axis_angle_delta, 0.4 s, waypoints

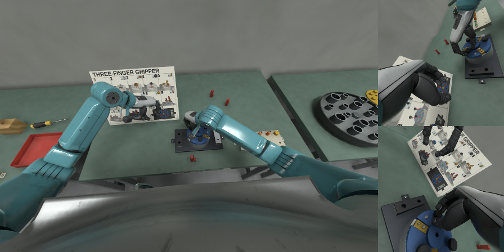R 427 -42 102, 0 -1 -100, 88 47 -1, 23, tips 15 28 124, 24 66 125, 6 66 125. L 466 138 172, 0 0 -100, -64 76 0, 30, tips 15 -24 124, 24 -70 125, 6 -69 125. Base. Camera 96 -6 651, 53 -4 -85, -8 -100 0

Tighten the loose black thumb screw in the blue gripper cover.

right position: 0.0 -0.1 0.0; rotation: 0.01 0.01 1.00 51.3; gripper: 2.5; thumb: 0.0 -0.1 0.0; index: 0.0 0.1 0.0; middle: 0.0 0.1 0.0
left position: 0.0 0.0 0.0; thumb: 0.0 0.0 0.0; index: 0.0 0.0 0.0; middle: 0.0 -0.1 0.0
base: 0.0 0.0 0.0
